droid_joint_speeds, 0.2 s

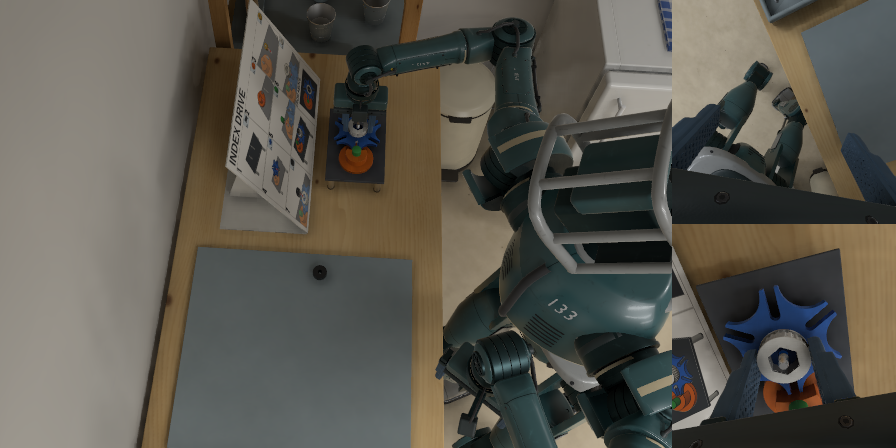R joints 107 122 -110 115 -101 90 -72, 205 -550 92, 0 0 -100, -92 40 0, 43. L joints 115 41 -83 132 -60 94 -57, 273 117 289, 0 0 -100, 50 -87 0, 110. Torso joints 432. Base. Camera 606 316 1460, -18 -42 -89, -94 34 3

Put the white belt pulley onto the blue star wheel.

[-0.02, -0.01, -0.07, -0.01, -0.02, -0.08, 0.00, 0.70, 0.00, 0.00, 0.00, 0.00, 0.00, 0.00, 0.00, 0.00, 0.000, 0.000, 0.000, 0.00]
